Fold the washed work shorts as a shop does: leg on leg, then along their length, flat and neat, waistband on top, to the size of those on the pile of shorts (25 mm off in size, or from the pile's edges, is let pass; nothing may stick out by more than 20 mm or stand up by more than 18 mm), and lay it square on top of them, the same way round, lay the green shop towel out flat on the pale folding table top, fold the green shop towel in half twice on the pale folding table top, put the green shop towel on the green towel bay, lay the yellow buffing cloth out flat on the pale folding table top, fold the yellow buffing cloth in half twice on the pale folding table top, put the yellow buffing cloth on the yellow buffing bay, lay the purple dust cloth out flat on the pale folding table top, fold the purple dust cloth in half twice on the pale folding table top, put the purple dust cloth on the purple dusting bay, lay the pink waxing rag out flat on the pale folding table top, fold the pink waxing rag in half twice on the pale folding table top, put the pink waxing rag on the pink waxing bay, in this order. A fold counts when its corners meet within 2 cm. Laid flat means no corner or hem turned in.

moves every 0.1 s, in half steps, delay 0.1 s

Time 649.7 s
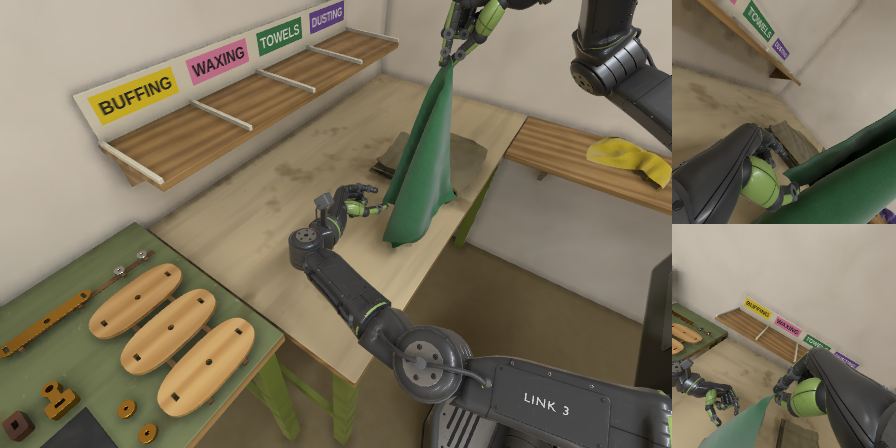C547 R545555388469595501422474556000t513542625i521550625m506545563r490543556l478542551e626565408 L524630387593517532533500406024t515480624i515426626m506457575r490460566l478461559e533616289

L533504513
L525504509
L520504507
hold
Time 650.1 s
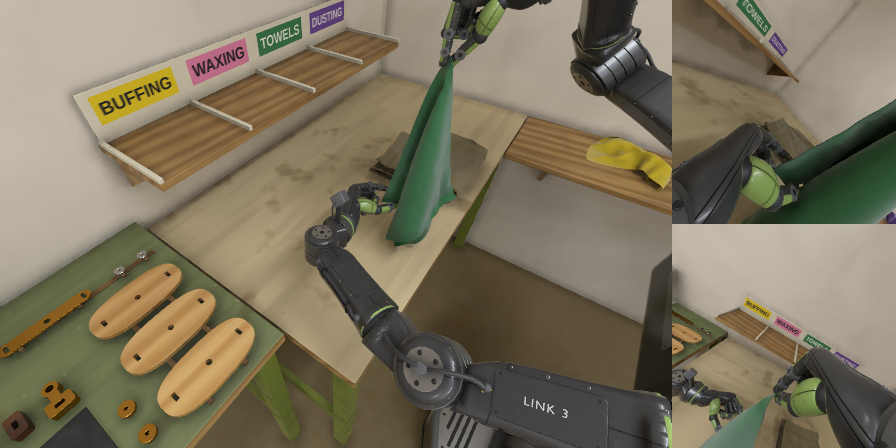C547 R545555388469595501422474556000t513542625i521550625m506545563r490543556l478542551e626565408 L530632390593518532533500406024t515480624i515426626m506457575r490460566l478461559e533619288

hold
hold
hold
hold
